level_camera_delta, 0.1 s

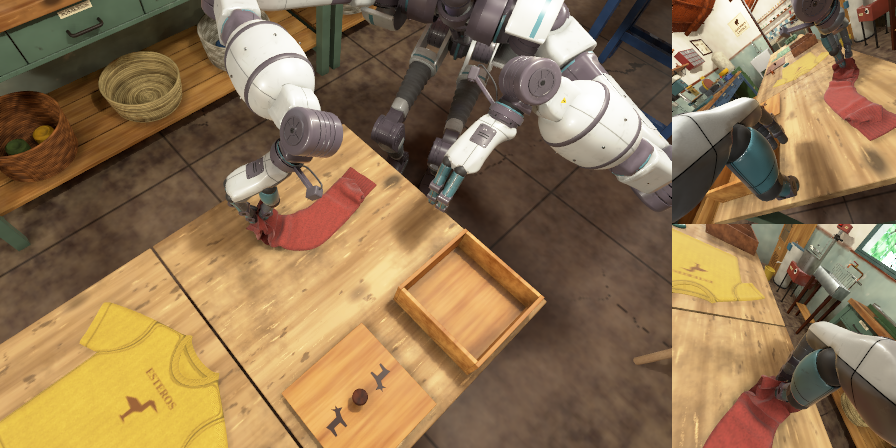R -140 789 472, -3 100 0, -100 -3 -10, 0, tips 20 43 154, 27 64 155, 6 63 154. L 258 743 516, -11 98 -14, 61 17 77, 59, tips 21 -18 153, 30 -98 155, 5 -98 154. Camera 855, 3 87 50, 100 -4 0

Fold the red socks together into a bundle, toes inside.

R513494499501494499500t504530489i501478491m501492496 L500500500t500500500i500500500m500500500
